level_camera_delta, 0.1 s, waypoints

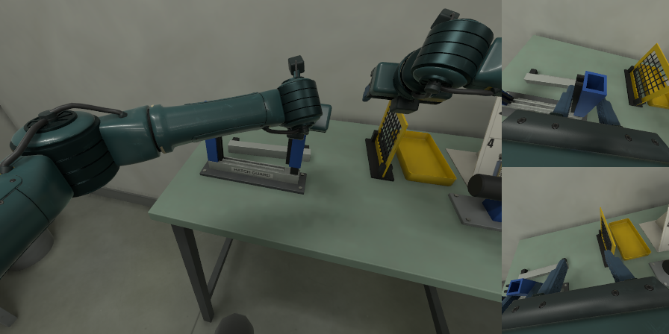R 276 210 466, 21 60 78, 97 0 -26, 70. L 112 283 498, 21 59 78, 96 1 -26, 40. Base. Camera 478, 0 64 77, 100 0 0

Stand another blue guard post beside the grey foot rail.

R500499500499501500500 L500508499500500500490 B500500500
